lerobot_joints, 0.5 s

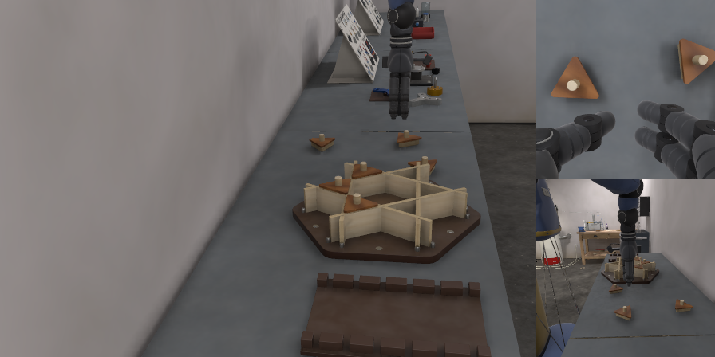R joints 98 79 -116 121 -69 -5 52, 542 -497 126, 2 9 -100, 19 98 9, 21, tips 0 -23 177, 15 22 178, -15 21 178. Torso joints 831. Camera 831 1173 669, 6 -91 -40, -100 -3 -7
{"j1.pos": 98.3, "j2.pos": 78.7, "j3.pos": -116.4, "j4.pos": 121.0, "j5.pos": -69.1, "j6.pos": -5.2, "j7.pos": 51.6, "grip.pos": 14, "thumb_x.pos": 0.0, "thumb_y.pos": -22.6, "thumb_z.pos": 176.7, "index_x.pos": 15.2, "index_y.pos": 21.5, "index_z.pos": 178.3, "middle_x.pos": -15.2, "middle_y.pos": 21.1, "middle_z.pos": 178.1, "t1.pos": 831.4}

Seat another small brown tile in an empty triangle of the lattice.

{"j1.pos": 94.8, "j2.pos": 85.3, "j3.pos": -116.4, "j4.pos": 117.4, "j5.pos": -67.3, "j6.pos": -6.6, "j7.pos": 41.7, "grip.pos": 14, "thumb_x.pos": 0.0, "thumb_y.pos": -23.3, "thumb_z.pos": 176.5, "index_x.pos": 15.2, "index_y.pos": 21.4, "index_z.pos": 178.2, "middle_x.pos": -15.2, "middle_y.pos": 21.0, "middle_z.pos": 178.1, "t1.pos": 831.4}
